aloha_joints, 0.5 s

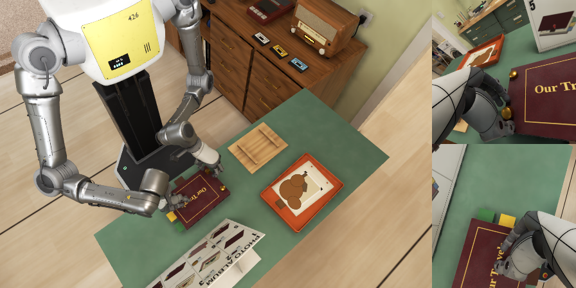R joints 22 30 -30 99 -138 94 -33, 520 -111 55, 24 67 -70, -23 -66 -71, 10, tips 16 32 134, 16 69 136, 7 47 81, -11 44 71. L joints 10 5 -54 104 -26 -102 83, 471 45 47, 0 -2 -100, -85 -53 1, 36, tips 14 -25 134, 26 -76 135, 7 -77 135, -11 -44 71. Torso joints 847. Base. Camera 851 -241 1108, -38 32 -87, 63 78 1
[0.177, 0.095, -0.940, 1.813, -0.453, -1.780, 1.443, 0.34, 0.014, -0.025, 0.134, 0.026, -0.076, 0.135, 0.007, -0.077, 0.135, -0.011, -0.044, 0.071, 0.386, 0.522, -0.519, 1.720, -2.412, 1.635, -0.577, 0.09, 0.016, 0.032, 0.134, 0.016, 0.069, 0.136, 0.007, 0.047, 0.081, -0.011, 0.044, 0.071, 0.847, 0.000, 0.000, 0.000]

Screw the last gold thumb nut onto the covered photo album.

[0.179, 0.049, -0.925, 1.769, -0.494, -1.833, 1.491, 0.29, 0.015, -0.028, 0.134, 0.026, -0.072, 0.135, 0.007, -0.072, 0.135, -0.011, -0.044, 0.071, 0.382, 0.518, -0.522, 1.708, -2.415, 1.627, -0.580, 0.20, 0.016, 0.033, 0.134, 0.008, 0.091, 0.136, 0.006, 0.047, 0.080, -0.011, 0.044, 0.071, 0.846, 0.000, 0.000, 0.000]
